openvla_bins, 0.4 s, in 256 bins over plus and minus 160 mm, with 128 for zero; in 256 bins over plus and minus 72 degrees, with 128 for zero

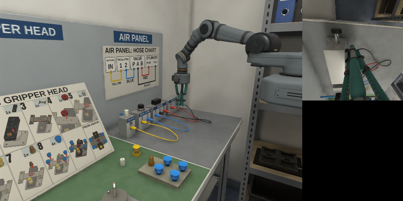R 193 21 1257, 0 97 26, 97 -6 22, 17. Base. Camera 394, 0 -97 -26

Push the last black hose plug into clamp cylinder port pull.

128 128 128 128 128 128 58 128 128 128
